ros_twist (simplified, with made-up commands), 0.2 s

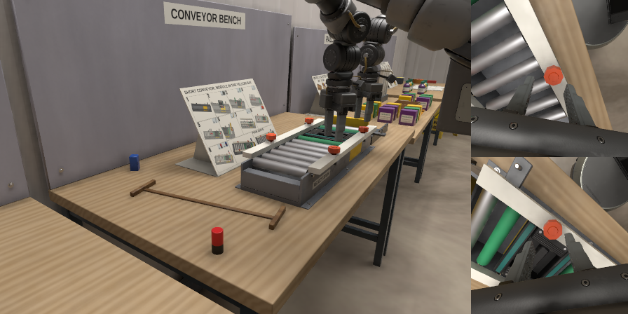R 430 -226 977, 0 0 -100, -84 54 0, 46. L 395 71 977, 0 1 -100, -84 54 0, 46. Base. Camera 6 923 1214, 63 -70 -33, -74 -67 1

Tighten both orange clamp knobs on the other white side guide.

right_twist: {linear: {x: 0.085, y: 0.007, z: 0.011}, angular: {x: 0.01, y: -0.01, z: 1.76}}
right_gripper: {position: 0.046}
left_twist: {linear: {x: 0.066, y: 0.007, z: 0.013}, angular: {x: 0.00, y: -0.01, z: 1.74}}
left_gripper: {position: 0.046}
cmd_vel: {linear: {x: 0.000, y: 0.000}, angular: {z: 0.00}}
